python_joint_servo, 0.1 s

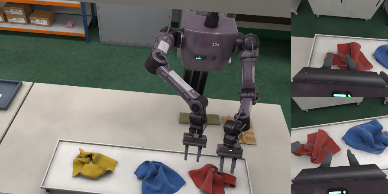R joints 100 14 -115 75 -56 -15 -26, 675 -64 962, 55 -3 -84, -5 -100 0, 48. L joints 41 7 -24 74 -26 -71 -132, 726 99 965, 63 -2 -78, -3 -100 0, 40. Torso joints 752. Base. Camera 1409 -264 2130, -69 -4 -72, -9 100 3
right.servo_j([1.748, 0.245, -2.007, 1.309, -0.984, -0.264, -0.447])
right.gripper.move(0.048)
left.servo_j([0.723, 0.123, -0.420, 1.292, -0.459, -1.238, -2.305])
left.gripper.move(0.040)
torso.move(0.752)
base.move(0.000, 0.000, 0.000)

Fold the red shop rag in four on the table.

right.servo_j([1.714, 0.184, -2.010, 1.207, -0.975, -0.250, -0.458])
right.gripper.move(0.042)
left.servo_j([0.814, 0.113, -0.482, 1.131, -0.414, -1.125, -2.322])
left.gripper.move(0.037)
